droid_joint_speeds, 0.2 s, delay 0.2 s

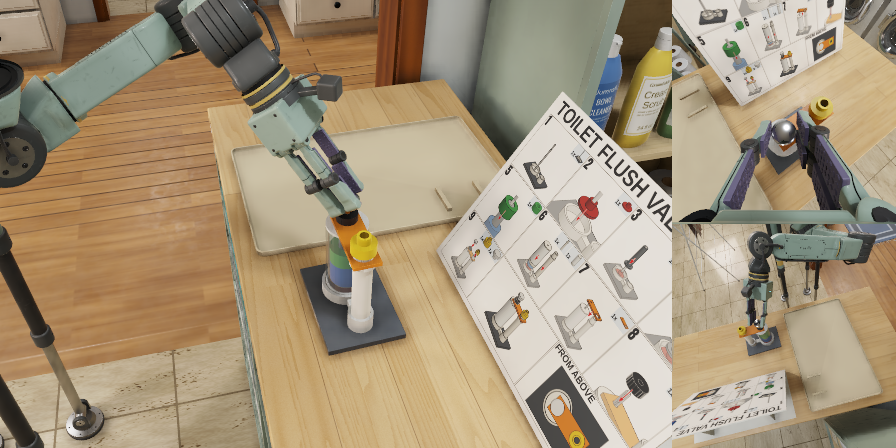R joints -24 107 64 108 95 86 -53, 691 -313 1051, 50 -35 -79, -57 -82 0, 31. Torso joints 578. Base. Camera 513 -931 1565, 19 72 -66, 97 -25 1

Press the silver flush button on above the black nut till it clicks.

[0.00, 0.00, 0.00, 0.00, 0.00, 0.00, 0.00, 0.65, 0.000, 0.000, 0.000, 0.00]
